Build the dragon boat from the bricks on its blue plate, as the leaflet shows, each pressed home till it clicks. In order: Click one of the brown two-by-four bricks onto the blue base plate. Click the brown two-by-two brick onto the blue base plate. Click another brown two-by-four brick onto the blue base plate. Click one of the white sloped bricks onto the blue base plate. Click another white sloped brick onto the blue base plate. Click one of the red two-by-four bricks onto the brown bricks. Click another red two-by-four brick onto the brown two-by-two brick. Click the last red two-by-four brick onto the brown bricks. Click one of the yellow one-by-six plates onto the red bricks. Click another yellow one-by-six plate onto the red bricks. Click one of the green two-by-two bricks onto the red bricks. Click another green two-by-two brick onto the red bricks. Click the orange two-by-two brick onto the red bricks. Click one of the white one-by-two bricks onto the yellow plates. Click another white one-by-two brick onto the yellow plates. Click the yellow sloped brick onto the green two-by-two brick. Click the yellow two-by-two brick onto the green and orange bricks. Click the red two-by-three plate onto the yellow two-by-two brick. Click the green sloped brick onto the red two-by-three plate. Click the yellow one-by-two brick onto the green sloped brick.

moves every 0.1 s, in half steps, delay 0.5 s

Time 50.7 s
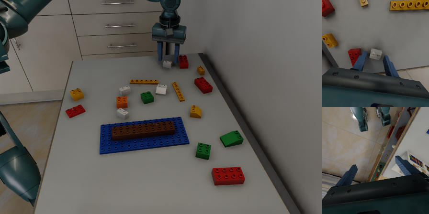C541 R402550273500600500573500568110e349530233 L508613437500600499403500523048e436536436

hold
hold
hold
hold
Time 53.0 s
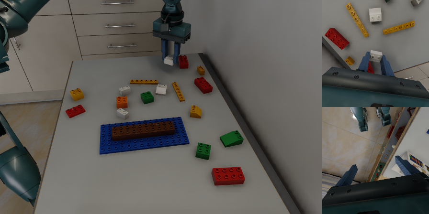C541 R402550273500600500573500568110e349530233 L509602417500600500414500551031e438534434

L507502412500534500500
L504502410500534500500
L504498410500532500500
L506498414498532501500
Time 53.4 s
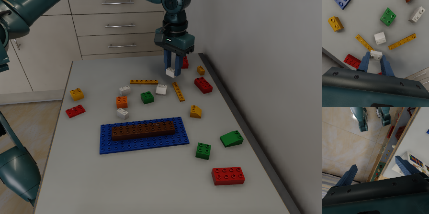C541 R402550273500600500573500568110e349530233 L511602398499600500429500571031e446539431

L509500417498530501500e556634431
L509502419500528500500
L508500420500526500500e541558426
L506500427501524497500e531518441
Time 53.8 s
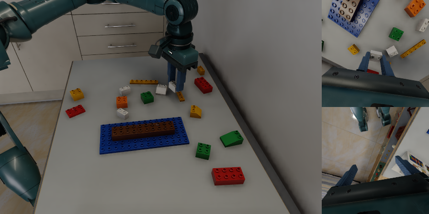C541 R402550273500600500573500568110e349530233 L512602379499600500448499586031e456553425

L505500431499520498500e526502450
L505506437500516500500e519496456
L505518452500510500500
L505530469e506502485
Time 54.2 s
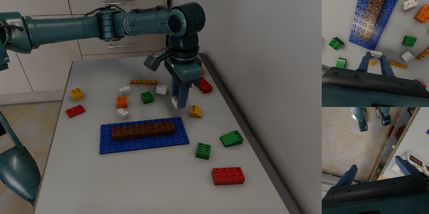C541 R402550273500600500573500568110e349530233 L514602362498600500468500595031e466574410

L501534485
L501530496
L499524498
L499516498
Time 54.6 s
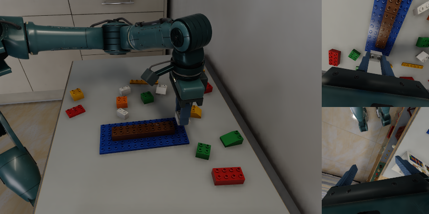C541 R402550273500600500573500568110e349529233 L515603348499600501481499598031e470575401

L499508498
L500504500
L500502500
hold
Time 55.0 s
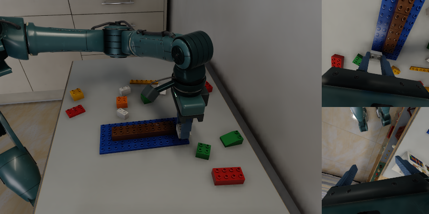C541 R402550273500600500573500568110e349530233 L515609345499600501481499598031e470576401

hold
L498502501
L496504501
L496506501
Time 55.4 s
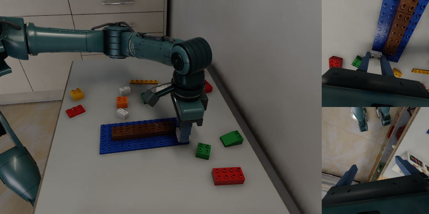C541 R402550273500600500573500568110e349530233 L515611345499600500481499598031e470576401

L498506501
L500508500
L500508500
hold
hold
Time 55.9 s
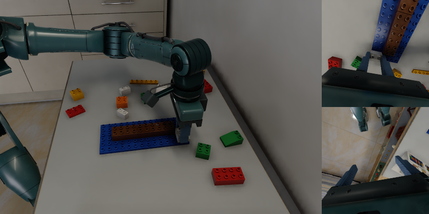C541 R402550273500600500573500568110e349530233 L514612345499600500481499598031e470576402

L501506502
L503502503
L503504503
L501508502
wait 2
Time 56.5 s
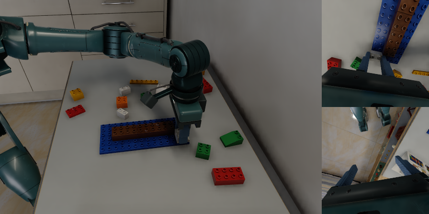C541 R402550273500600500573500568110e349530233 L514612345499600500481500598031e470576402

L500510500
L500516500
L500518500
L500520500
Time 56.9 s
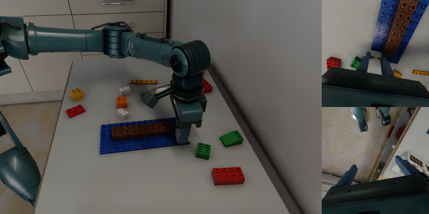C541 R402550273500600500573500568110e349530233 L515612345500600500481500598031e470576402

hold
hold
hold
L500512500
L498506501
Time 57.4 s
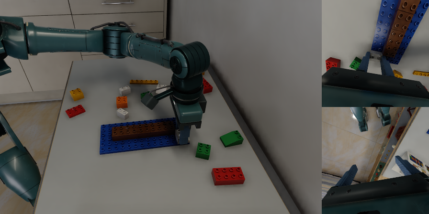C541 R402550273500600500573500568110e349530233 L515613345500600500481500598031e470577402

L498500501
L498496501
L498494501
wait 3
L500504500
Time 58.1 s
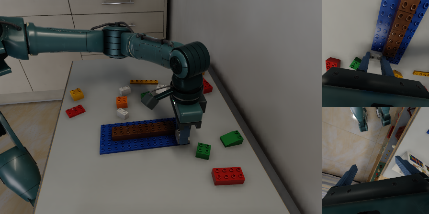C541 R402550273500600500573500568110e349530233 L515613345500600500481500598031e470577402

L500506500500500500517
L500506500
hold
hold
L500498500
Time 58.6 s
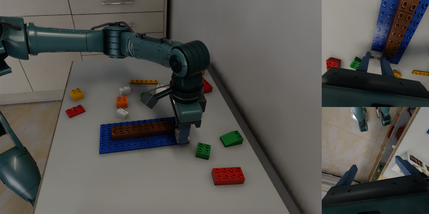C541 R402550273500600500573500568110e349530233 L514612345500600500481500598031e470576402

L498484501
L498468501
L500454500
L500450500e508482491
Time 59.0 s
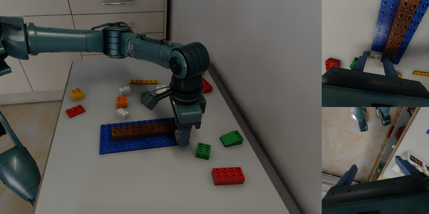C541 R402550273500600500573500568110e349530233 L514613345500600500481500598048e470577402

L500466500
hold
L500500500
hold
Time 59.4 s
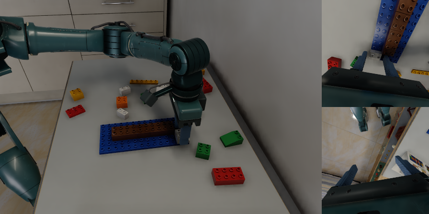C541 R402550273500600500573500568110e349530233 L514609345500600500481500598048e470575402

L499500503
L497500511500492500500
L494500521500480500500
L491500530500472500500
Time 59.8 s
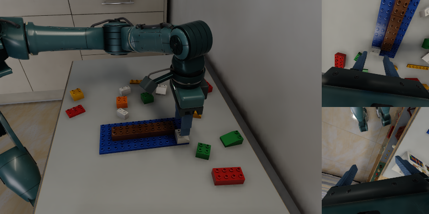C541 R402550273500600500573500568110e349530233 L514603345500600500481500598048e471574401

L491500537500470500500
L489502544500468500500
L489502550500466500500
L488502554498464501500
L488502559498462501500
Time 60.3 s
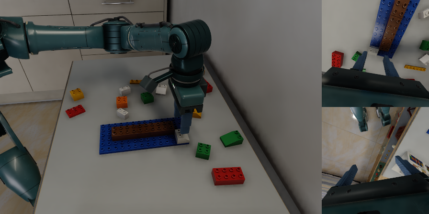C541 R402550273500600500573500568110e349530233 L513603348499600500472499596048e469573405

L486502561500462500500
L484502562501460502500
L482502562501460502500
L483502564500460500500
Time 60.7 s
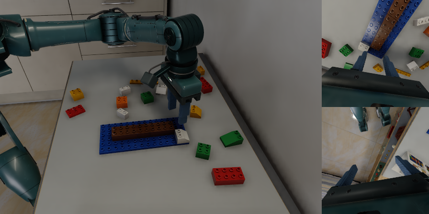C541 R402550273500600500573500568110e349530233 L511604358500600500451500587048e464568415

L485502564500462500500
L486502561500462500500
L487504557500462500500
L486502553500464500500
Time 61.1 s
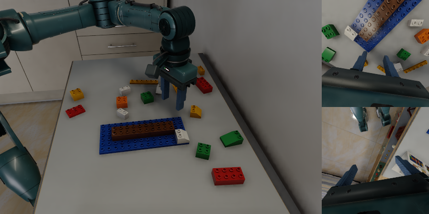C541 R402550273500600500573500568110e349530233 L509604369499600500431500572048e458561423

L486502549500466500500
L489502544500470500500
L490502535500474500500
L492500528500476500500
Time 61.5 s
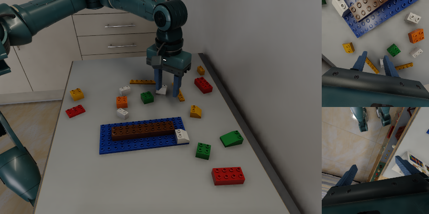C541 R402550273500600500573500568110e349530233 L505605383500600500412500547048e447547432

L497500516
hold
L501500502500500500500
L500500500
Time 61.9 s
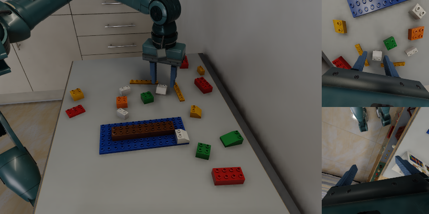C541 R402550273500600500573500568110e349530233 L502605393500600500403500524048e441542436

hold
L500506500
L500514500501502502500
L500522500501504502500
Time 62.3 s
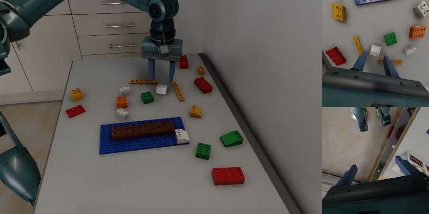C541 R402550273500600500573500568110e349530233 L502605396500600499401500516048e439541436

L500528500500504500500
L500530500
L500528500
L502524499
L502518499
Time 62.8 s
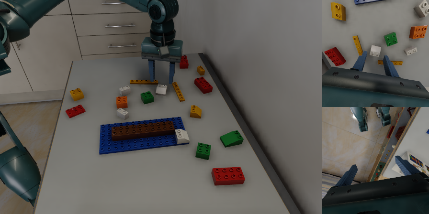C541 R402550273500600500573500568110e349530233 L502607396499600499401499517048e440541436

L502510499
L500504500
hold
L501500502500500500474
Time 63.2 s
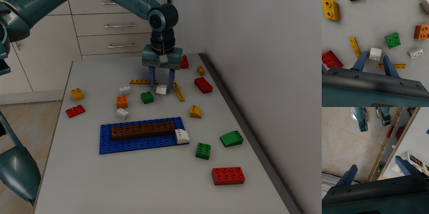C541 R402550273500600500573500568110e349530233 L502613396499600499402500518048e441542436

hold
hold
hold
hold
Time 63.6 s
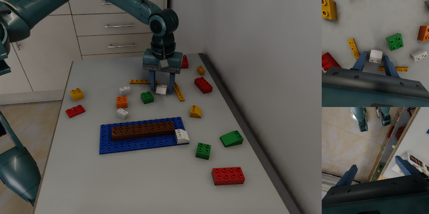C541 R402550273500600500573500568110e349530233 L502615396499600499402499518048e441542435

hold
hold
hold
L500490500
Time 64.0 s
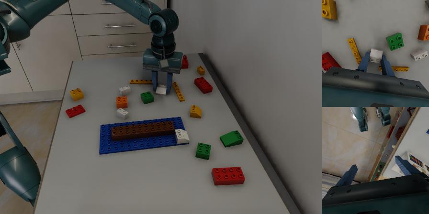C541 R402550273500600500573500568110e349530233 L502615396499600499402499518031e441542435

L500478500
L500470500500504500500
L498466501500508500500
L497460497500514500500
L491458492500520500500
L482468483500526500500
L474478473500530500500
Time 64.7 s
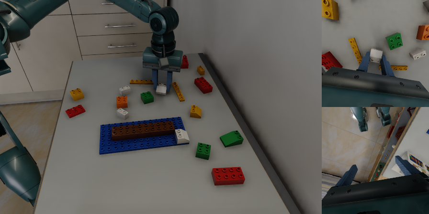C541 R402550273500600500573500568110e349530233 L502612396499600499402500518031e440542436

L467490462500532500500
L463496457500534500500
L460500454501536502500
L459500452501536502500
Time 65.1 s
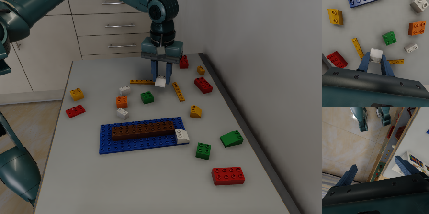C541 R402550273500600500573500568110e349530233 L501604395500600499405500530031e439540436

L459500450500538500500
L459500450498538501500
L458500448498538501500
L458498448498538501500
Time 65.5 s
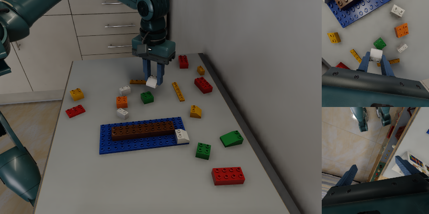C541 R402550273500600500573500568110e349530233 L494602387500600500414500552031e438540437

L459498450500536500500
L459500452501536502500e528526489
L461502452501536502500
L464500455500534500500
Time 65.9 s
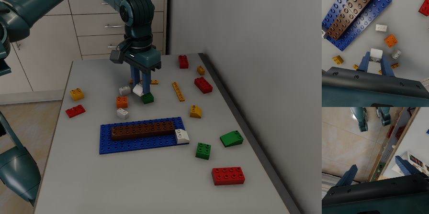C541 R402550273500600500573500568110e349530233 L485602377500600500432500573031e440542436

L463500457500530500500
L466502461500528500500
L469506464500524500500
L473510469498520501500
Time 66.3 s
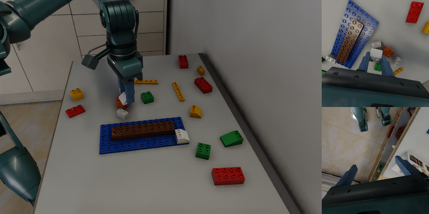C541 R402550273500600500573500568110e349530233 L476602367499600500454499589031e445546434

L479520480499512503500
L487528487
L494530494
L497524499
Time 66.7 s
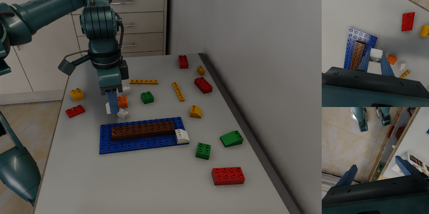C541 R402550273500600500573500568110e349530233 L469602358500600500474499597031e451552430

L500518500
L500512500
L499508498
L500506500
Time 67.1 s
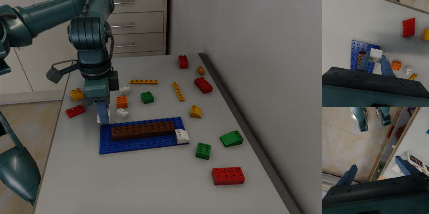C541 R402550273500600500573500568110e349530233 L465606354499600500481500598031e454554428

hold
L500500500
hold
hold
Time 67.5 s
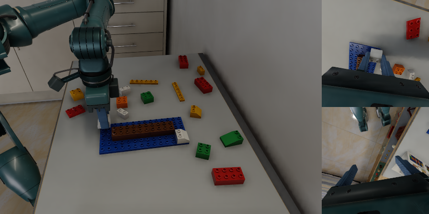C541 R402550273500600500573500568110e349530233 L465610354499600500481500598031e454554428

L503502497
L505504496
L505508496
L503508497
L502508499
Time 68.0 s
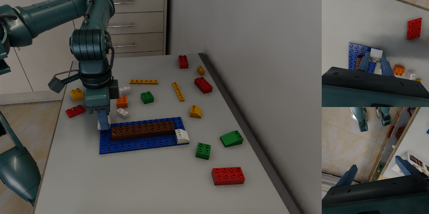C541 R402550273500600500573500568110e349530233 L465610354499600500481500598031e454554428

L500508500
L500508500
L500510500
L500510500500500500500
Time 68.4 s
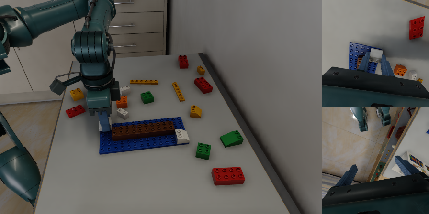C541 R402550273500600500573500568110e349530233 L466612353499600500481500598031e455555427

hold
hold
L500506500
L500504500
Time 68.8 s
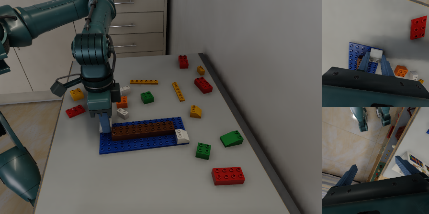C541 R402550273500600500573500568110e349530233 L466612353499600500481499598031e455555427

L500506500
L498510501
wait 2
L499504503
L499500503
hold
L500502500
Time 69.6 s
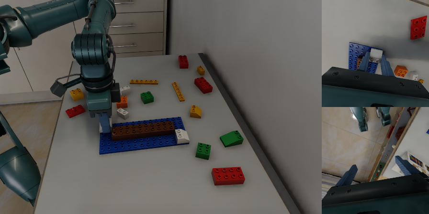C541 R402550273500600500573500568110e349530233 L466612353499600500481500598031e455555427

L499506498
L499510498
hold
hold
hold
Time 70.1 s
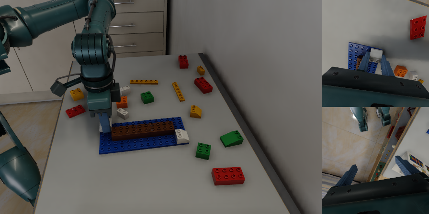C541 R402550273500600500573500568110e349530233 L466612353499600500481500598031e454555427

L499512498
L499516498
L499516498
L499516498
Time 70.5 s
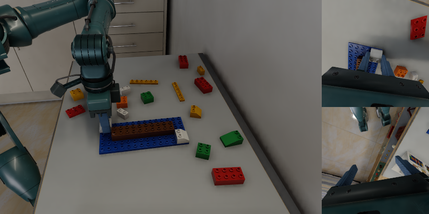C541 R402550274500600500573500568110e349530233 L466613353499600500481500598031e455555427

L499518498
hold
hold
L500512500
L500506500
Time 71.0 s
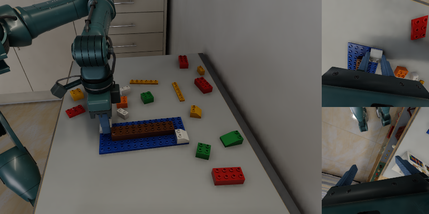C541 R402550273500600500573500568110e349530233 L466613353499600500481500598031e455555427

L500500500
L500496500
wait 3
L499502498
L499504498499500498517
